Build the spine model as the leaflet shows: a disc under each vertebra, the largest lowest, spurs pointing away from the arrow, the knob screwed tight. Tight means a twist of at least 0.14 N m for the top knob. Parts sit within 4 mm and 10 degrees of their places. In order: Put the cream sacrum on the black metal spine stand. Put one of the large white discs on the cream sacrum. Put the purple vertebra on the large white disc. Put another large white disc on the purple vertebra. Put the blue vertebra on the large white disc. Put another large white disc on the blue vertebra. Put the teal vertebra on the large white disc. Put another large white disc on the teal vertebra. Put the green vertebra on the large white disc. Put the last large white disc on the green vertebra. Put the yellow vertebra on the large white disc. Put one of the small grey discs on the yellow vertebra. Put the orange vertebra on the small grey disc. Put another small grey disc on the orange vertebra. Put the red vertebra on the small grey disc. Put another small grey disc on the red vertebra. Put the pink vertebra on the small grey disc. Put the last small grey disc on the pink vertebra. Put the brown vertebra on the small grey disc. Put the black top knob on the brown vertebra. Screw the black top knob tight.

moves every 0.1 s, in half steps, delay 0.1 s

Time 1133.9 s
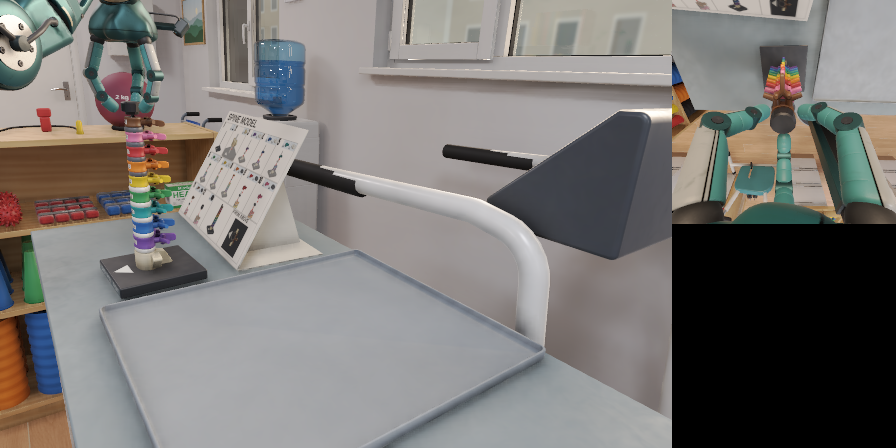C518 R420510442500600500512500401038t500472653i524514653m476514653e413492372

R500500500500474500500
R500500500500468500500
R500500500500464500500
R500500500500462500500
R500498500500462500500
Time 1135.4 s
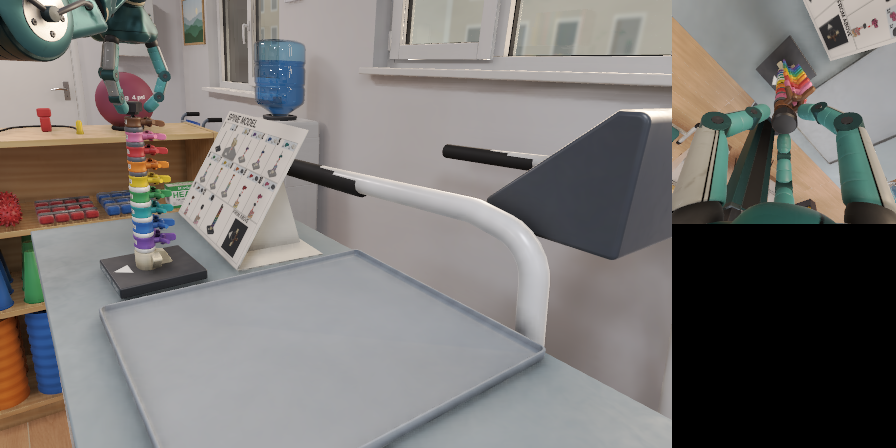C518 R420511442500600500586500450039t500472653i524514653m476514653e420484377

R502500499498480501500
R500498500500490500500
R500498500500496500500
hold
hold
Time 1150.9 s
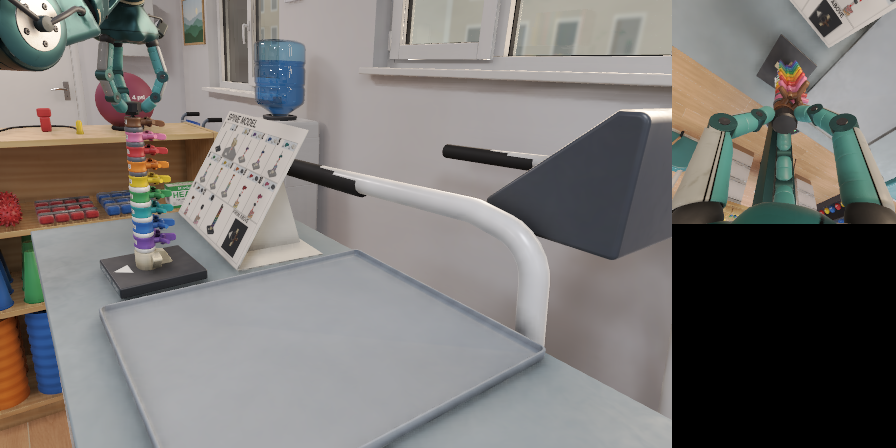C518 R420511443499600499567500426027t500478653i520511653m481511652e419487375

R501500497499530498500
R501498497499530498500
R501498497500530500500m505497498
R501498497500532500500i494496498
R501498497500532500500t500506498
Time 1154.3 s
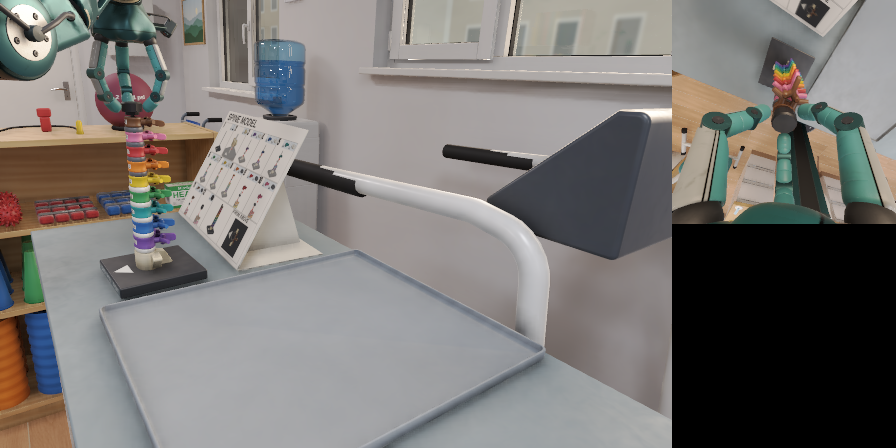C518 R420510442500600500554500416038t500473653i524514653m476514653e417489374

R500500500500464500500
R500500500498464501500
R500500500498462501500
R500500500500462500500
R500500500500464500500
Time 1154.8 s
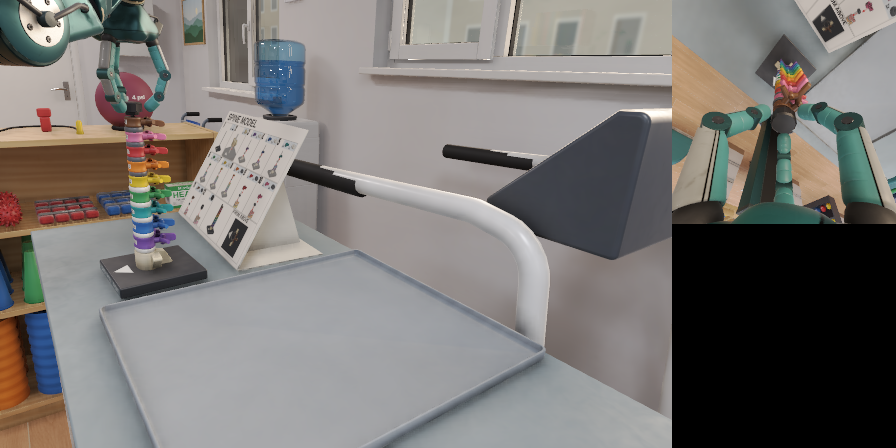C518 R420510442500600500579500438038t500473653i524514653m476514653e419486376

R500498500500466500500
R500500500500472500500
R499500498501478502500
hold
R502498499500496500500
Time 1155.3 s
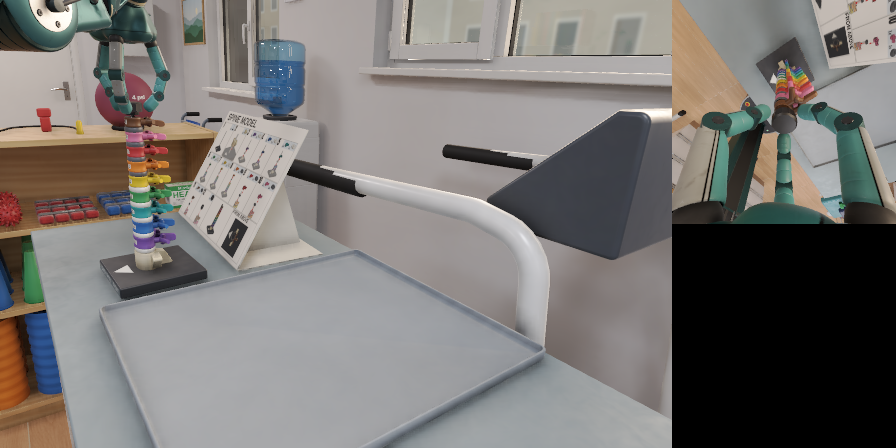C518 R420511443500600500592500461038t500473653i524514653m476514653e421482379

R500500500
hold
hold
R500500500
Rt500505500i495497500m505497500
hold
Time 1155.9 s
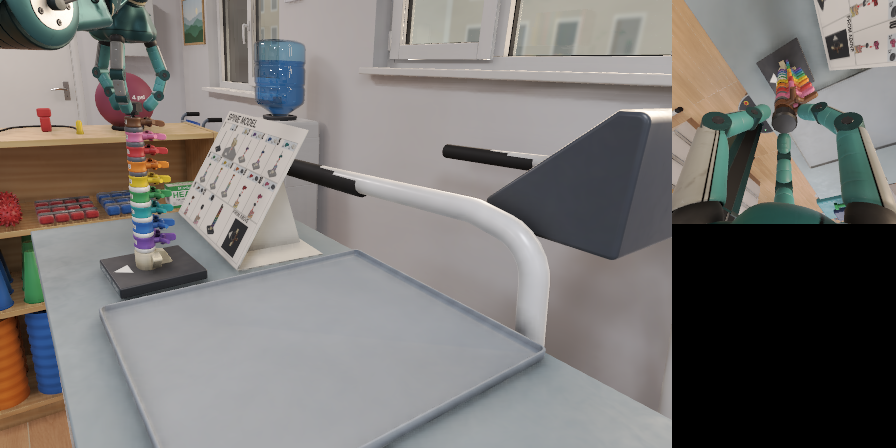C518 R420510442500600500593500464038t500473653i524514653m476514653e421482379

Rt500505500i495497500m505497500
Ri495497500m505497500
Rt500500499i499500500m505497500
Rt500502499i497498499m502499499
Rt500506498i493496497m506497497
Rt500506498i494496497m504498497
R500500500500502500500
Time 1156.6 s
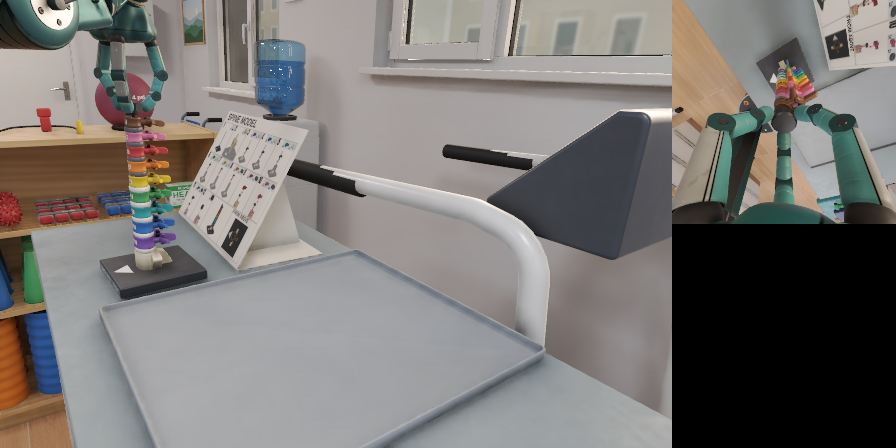C518 R420510442500600500593500464027t500478653i520511653m482511653e421482379

R500500500500506500500t500504499
R500500500500514500500m505497498
R501500497500522500500
R501500497500528500500
R500500500500532500500
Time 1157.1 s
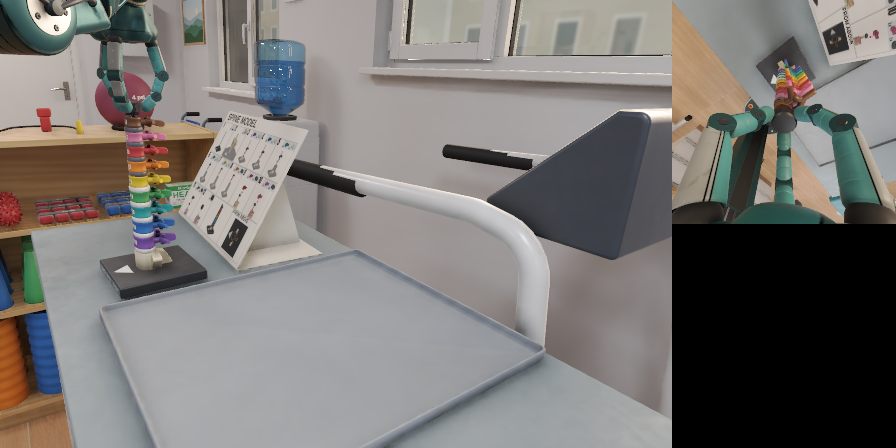C518 R420510442500600500588500453027t500478653i519511653m482510653e420483378

R500500500500532500500
R500500500500530500500
R500500500500530500500
R500500500500530500500
R500500500500532500500
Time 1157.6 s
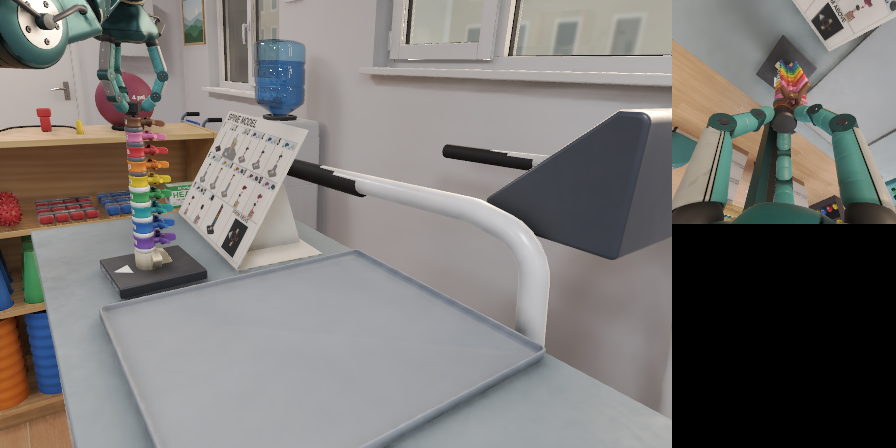C518 R420510442500600500574500432027t500478653i519511653m482511653e419487376

R500500500500532500500
R499500498500530500500
R500500500499530498500
R502500499499530498500
R502500499500530500500
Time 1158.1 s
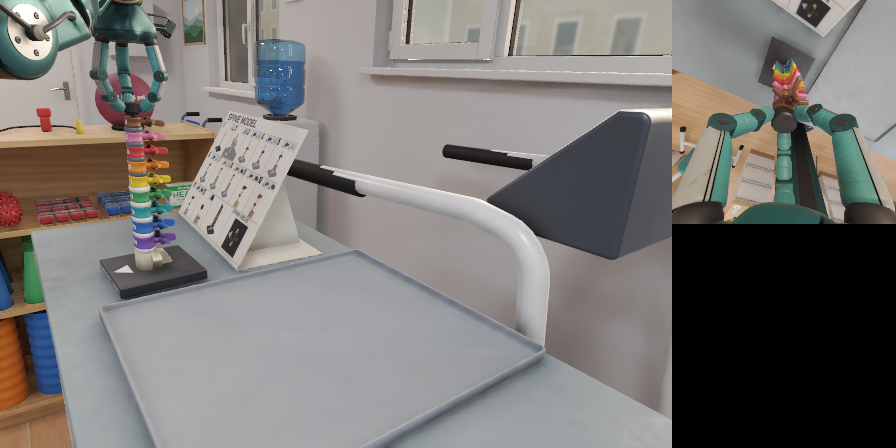C518 R420511443500600500549500413027t500478653i519511653m482511653e417489374

R502500499500532500500
R500500500500532500500
R500500500500530500500
R501500497500530500500
R501500497500526500500
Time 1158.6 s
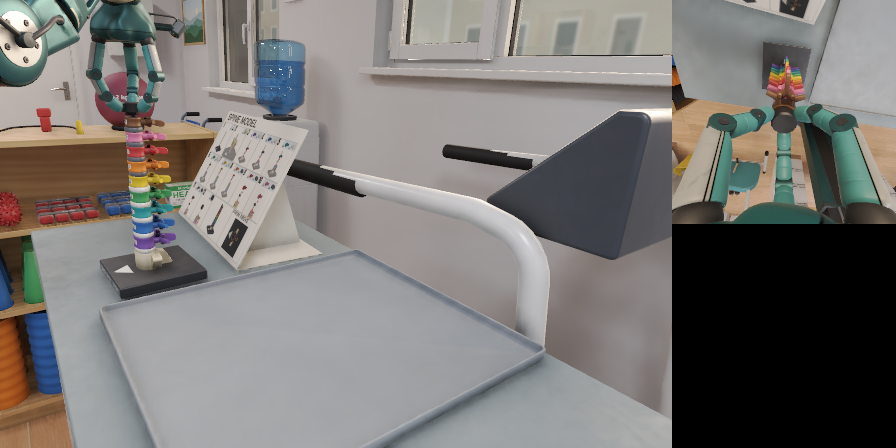C518 R420511443499600500523500403027t500478653i519511653m482511653e414491373

R500500500499518498500
R500500500499510498500
hold
hold
Ri497497499m503498499
Rt500501500i499499500m501499500
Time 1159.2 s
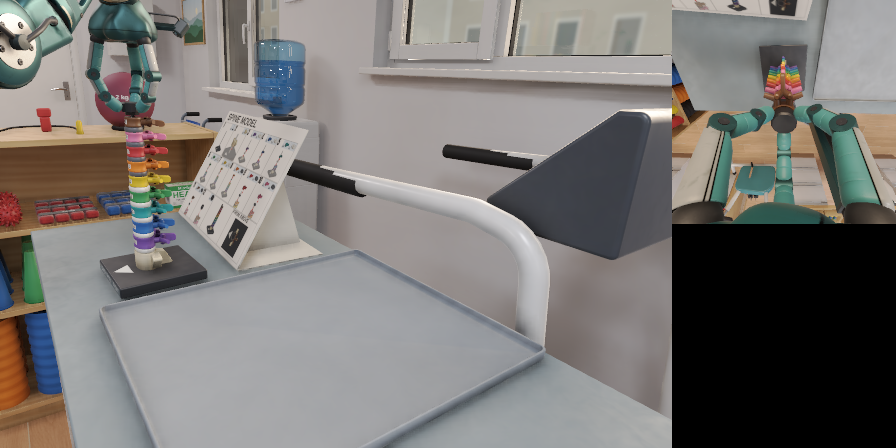C518 R420511443500600500511500401027t500478653i519511653m482511653e413492373

Rt500499500i501500500m499500500
R501500497t500498500i501501500m499501500
Rt500498500i502501500m498501500
Rt500498500i502501500m498501500
Rt500496500i503502500m496503500
Rt500497499
Ri502501499
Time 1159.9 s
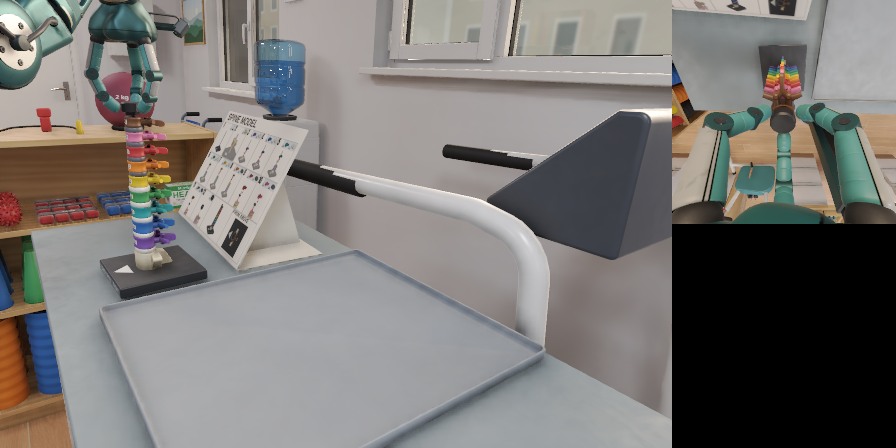C518 R420511442500600500511500401036t500473653i523513653m478513653e413492373

Rt500500499
hold
R500500500500492500500
R500500500500484500500
R501498502500474500500
R501498502500468500500
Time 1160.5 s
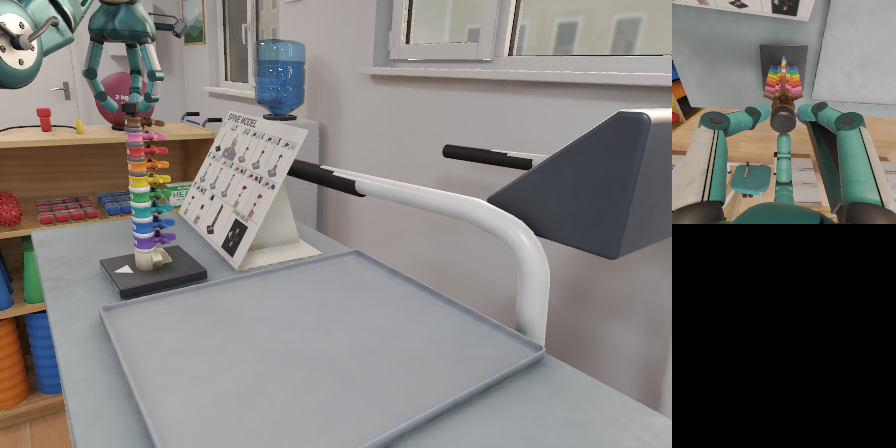C518 R420511442500600500517500401039t500472652i524514652m476514653e413492373

R502500499500464500500
R502500499501462502500
R500500500501462502500
R500500500500464500500
R499500498500464500500
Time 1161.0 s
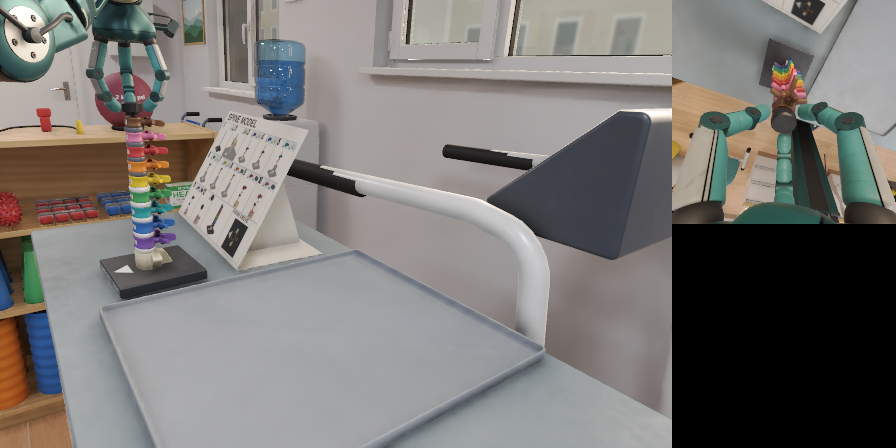C518 R420510443500600500548500412039t500472652i524514652m476514653e416490374

R500500500500464500500
R500500500500462500500
R500500500500462500500
R502498499500464500500
R502498499498464501500
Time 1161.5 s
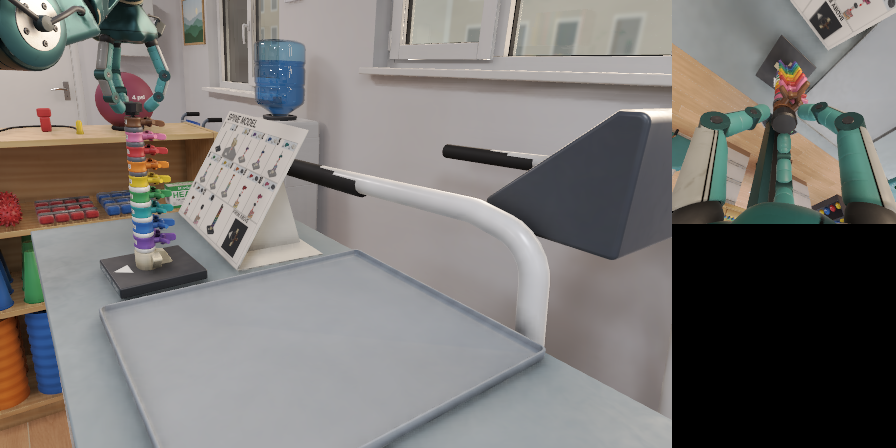C518 R420511442500600500574500433039t500472652i524514652m476514653e419487376

R500500500498464501500
R500500500501466502500
R500500500501472502500
R500500500500478500500
R500500500500488500500
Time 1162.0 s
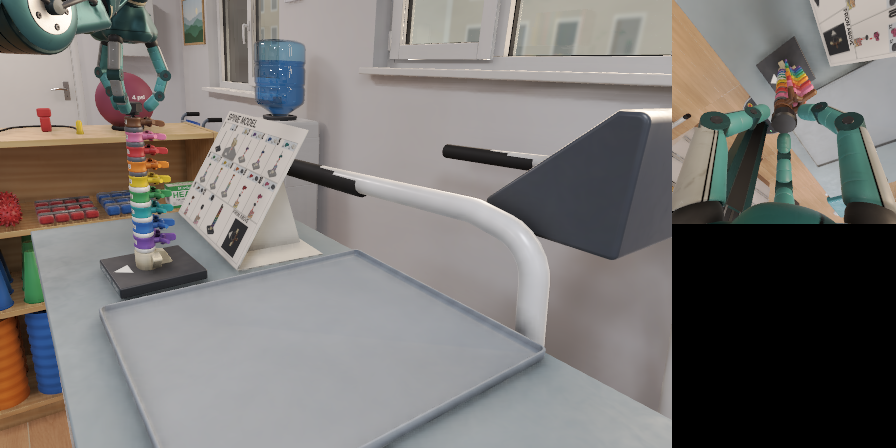C518 R420511442500600500591500459039t500472652i524514652m476514653e421483378

hold
hold
Rt500502500i498499500m504498499
Rt500504500i496498500m506497499
hold
Rt500504500i496498500m504497500
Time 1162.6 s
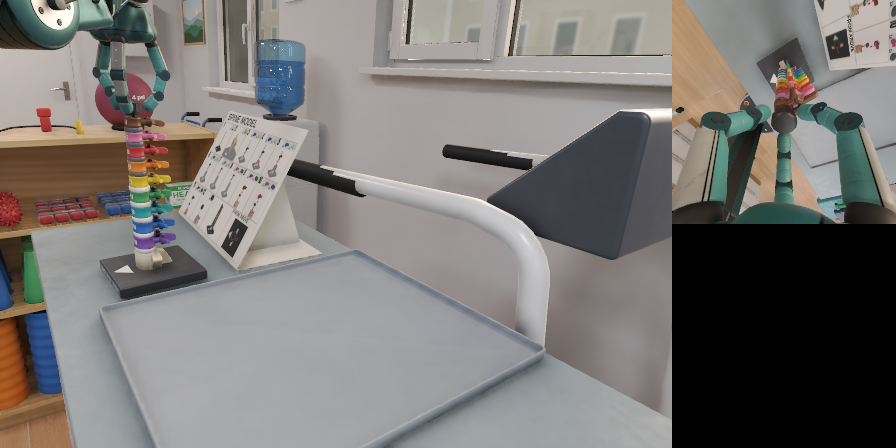C518 R420511442500600500593500464034t500474652i523513652m479512653e421482379

Rt500504500i496498500m504498500
Rt500502500i496498500m499500500
Rt500502499i496498498m504498498
Rt500503498i495497497m506497497
Rt500502499i496498498m505497498
R499500498500504500500
R500498500500510500500
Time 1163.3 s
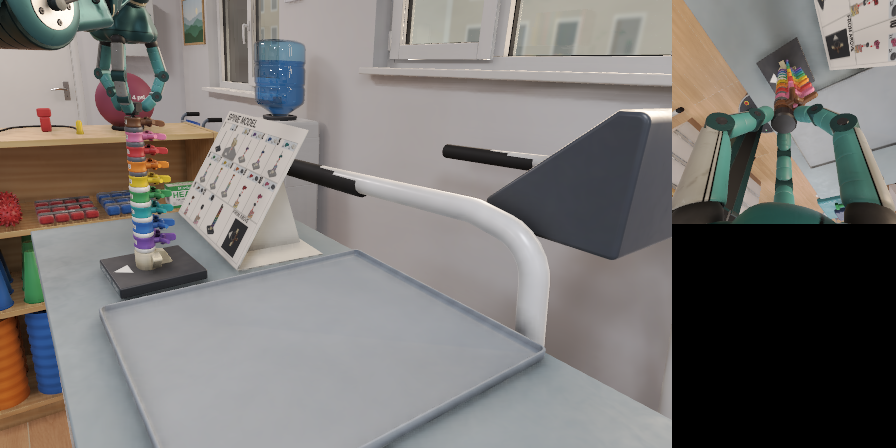C518 R420511442500600500593500464028t500477652i519511652m482511652e421482379

R500498500500518500500
R500498500500526500500
R500500500500530500500
R500500500500530500500
R500500500500530500500
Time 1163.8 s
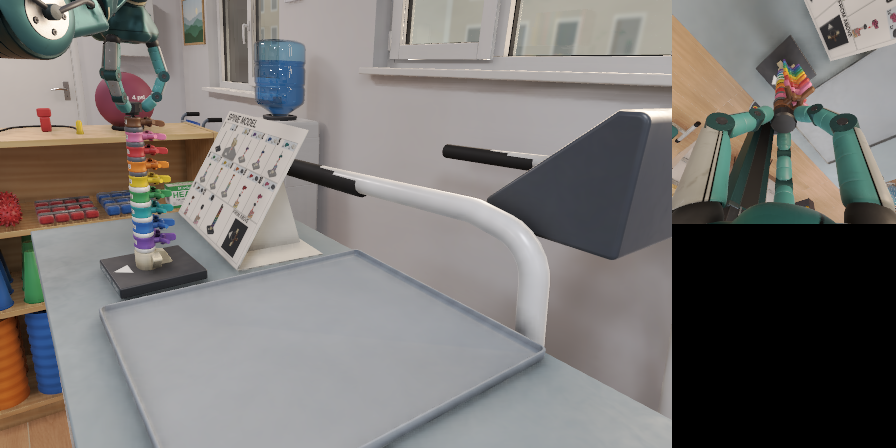C518 R420511442500600500584500445028t500477652i520511652m482511652e420484377

R500500500500532500500
R500500500500532500500
R500500500499530498500
R500498500499530498500
R500498500502530499500
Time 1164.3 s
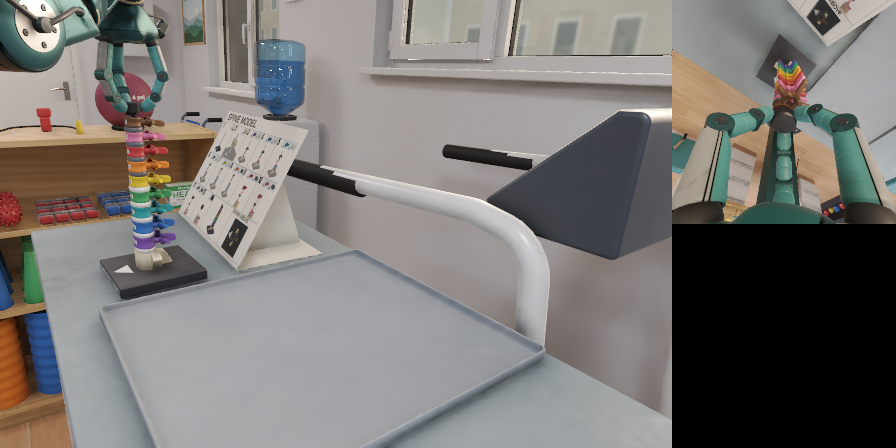C518 R420511442500600499565500424028t500477652i519511652m482511652e418487375

R500500500502530499500
R500498500500530500500
R500498500500532500500t500503499i497498499m503497499
R500500500500532500500
R500500500500530500500
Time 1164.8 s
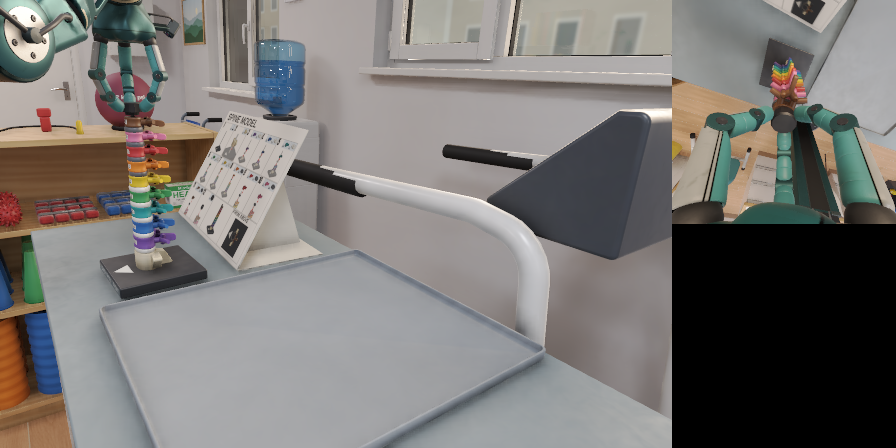C518 R420510442500600500541500409028t500477652i519511652m482511653e416490374

R500500500500530500500m504497498
R500498500500530500500
R500500500499530498500
R500500500499522498500
R502498499500514500500
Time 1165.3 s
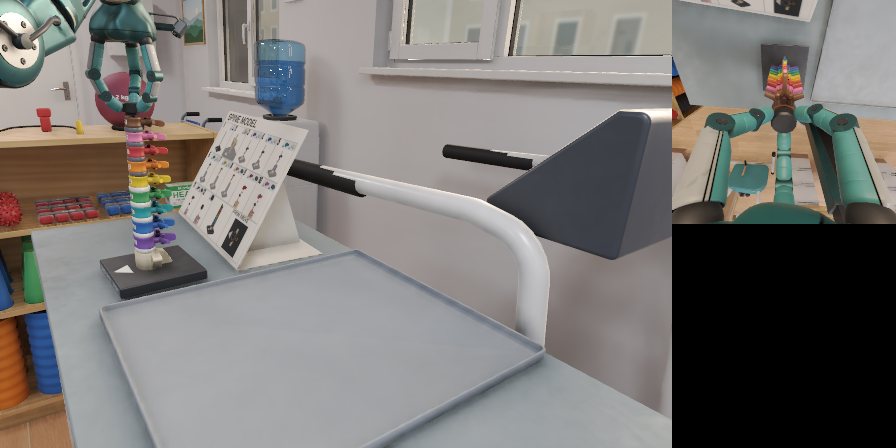C518 R420511443500600500515500401028t500477652i520511652m482511652e413492373

hold
R502500499500502500500
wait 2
Rt500501499i499499499m502498499
Rt500501500i499500500m500500501
Rt500499500i501501500m499501500
Rt500498500i502501500m498501500
Rt500497500i502501500m498501499
Rt500497500i503502500m498501500
Rm497502500
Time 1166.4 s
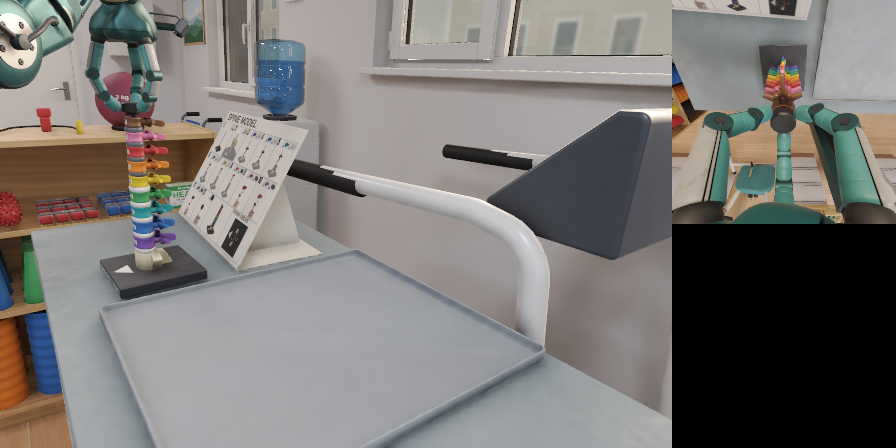C518 R420510442500600500511500401032t500475652i521512652m480512653e413492373

hold
R497500499500496500500
R497500499500490500500
R500500500500480500500
R502500499500470500500
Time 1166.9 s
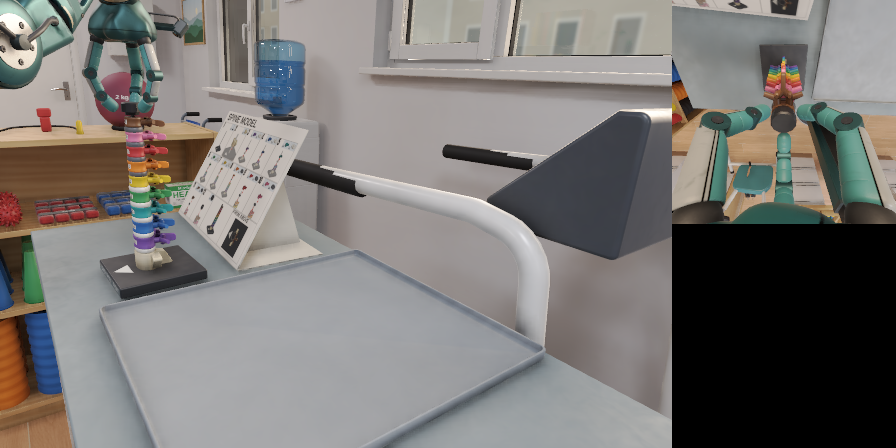C518 R420511442500600500515500401037t500473652i523513653m477513653e413492373

R502498499500464500500
R503500501500464500500
R501500502500464500500
R500500500500462500500
R499498498501462502500
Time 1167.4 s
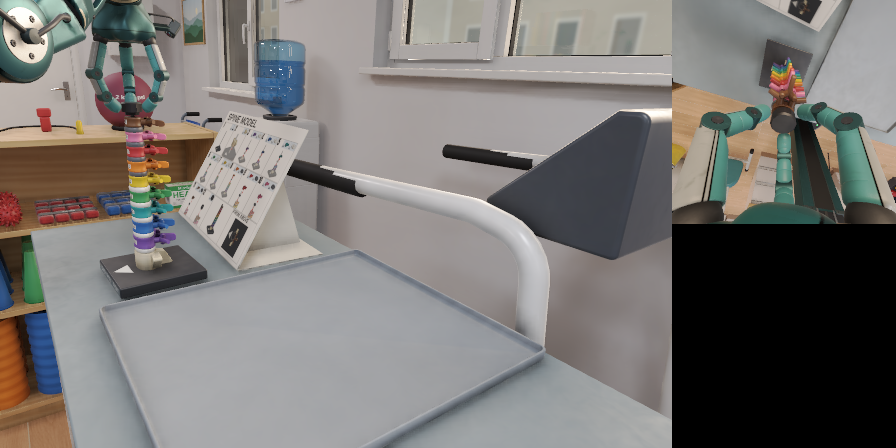C518 R420511443500600500544499410037t500473652i523513653m477513653e416490374

R500500500501464502500
R500500500500464500500
R500500500500462500500
R500500500500462500500
R500500500500464500500
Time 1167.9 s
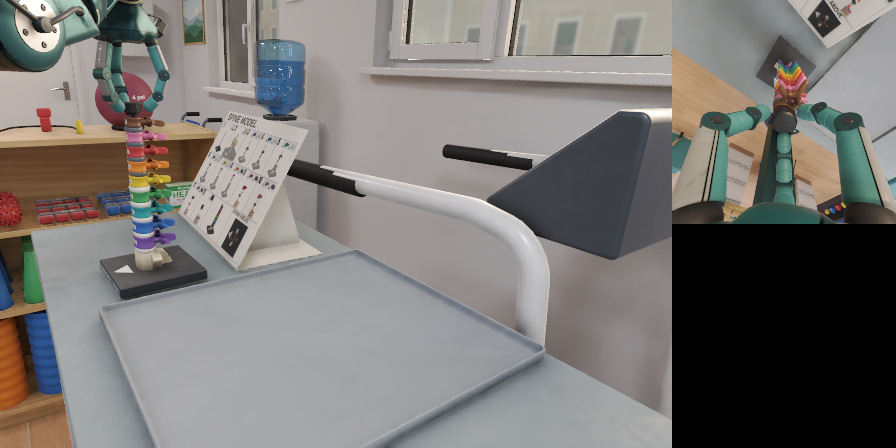C518 R420511442500600500572500431037t500473652i523513653m477513653e418487376

R502500499500464500500
R502500499498464501500
R500498500498468501500
R499500498500474500500
R500500500501484502500
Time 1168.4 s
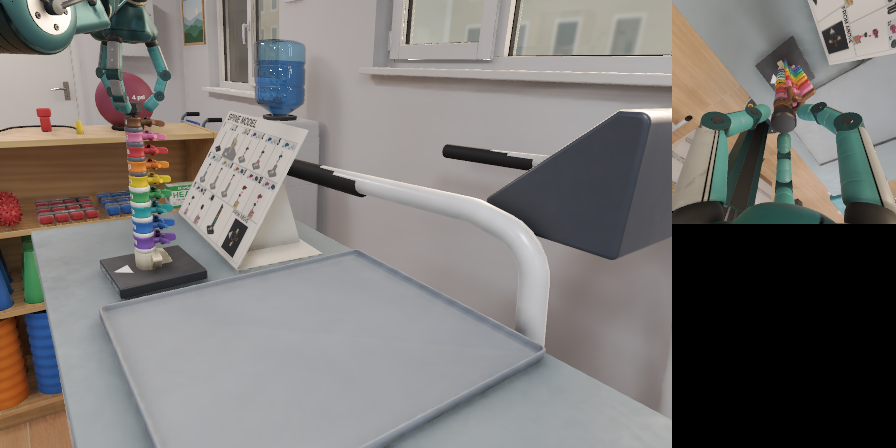C518 R420510442500600499590499457037t500473652i523513653m477513653e420483378

hold
hold
hold
Rt500505500i496497500m505497500
hold
Rt500505500i496497500m505497500
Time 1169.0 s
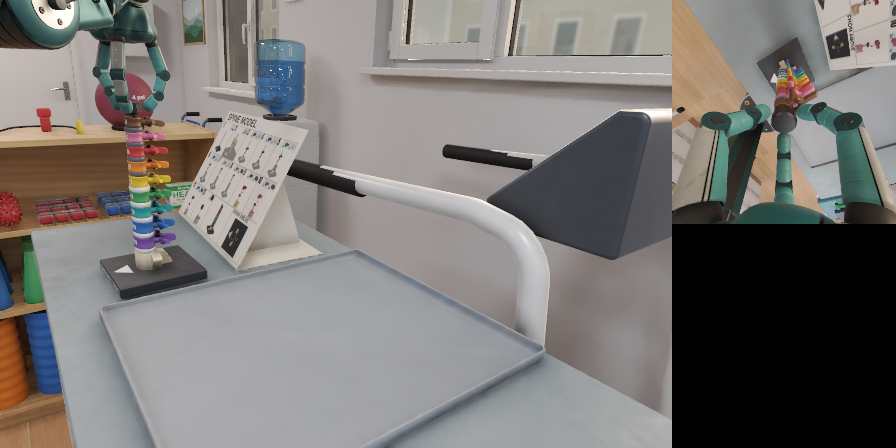C518 R420510442499600500593500464036t500474652i523513653m477513653e421482379

Rt500505500i495497500m505497500
Rt500501500i499499500m501499500
Rt500504498i495497497m505497497
Ri493496496m506496496
Rt500505498
R499500498500502500500i494497498
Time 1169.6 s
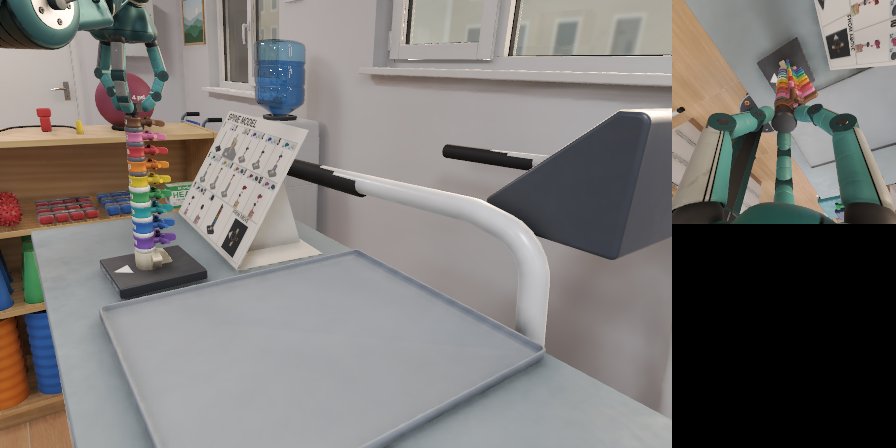C518 R420511442499600500593500464027t500478652i520511652m482510652e421482379

R499498498499506498500
R499498498499514498500m505497498
R500500500500522500500
R500500500500528500500
R499498498500530500500
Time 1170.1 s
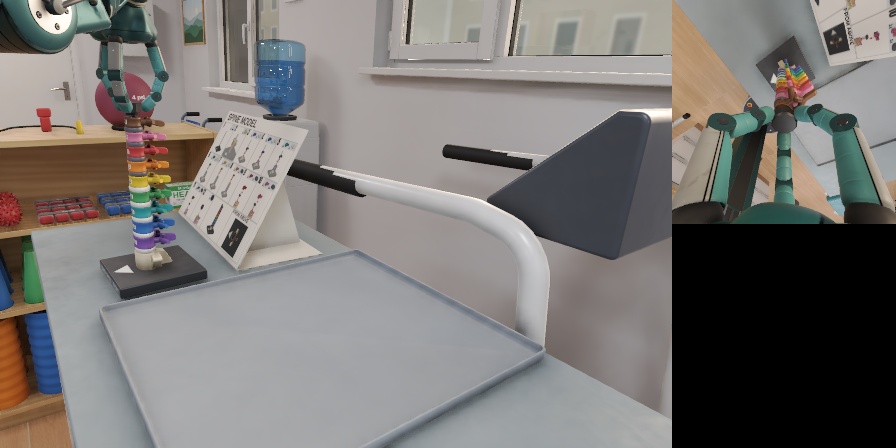C518 R420511442500600499589500455027t500478652i520511653m482510652e420483378

R499500498500530500500t500503499i496497498m504498499
R500500500500532500500
R500498500502532499500m504498498
R499500498502530499500i495497498m505497498
R499500498500530500500
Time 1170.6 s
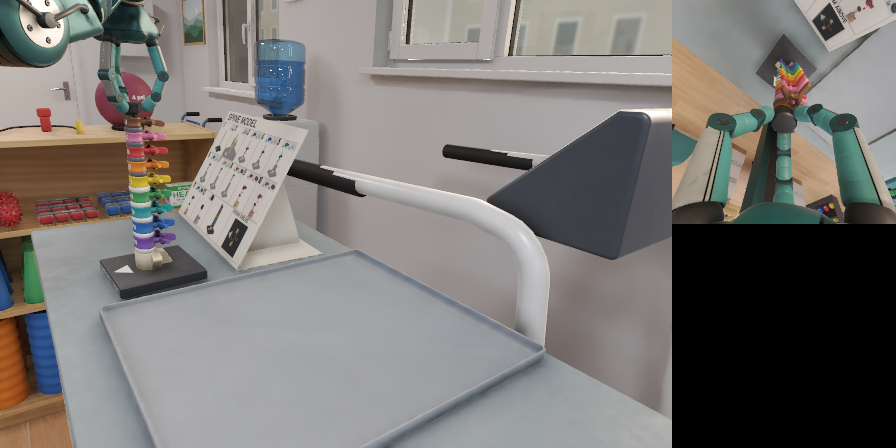C518 R420511443500600500573500432027t500478653i520511653m482511653e419487376

R500500500500530500500t500504498
R500500500500530500500
R500500500500530500500
R502498499500532500500t500503499i496497498m504498498
R502498499500532500500
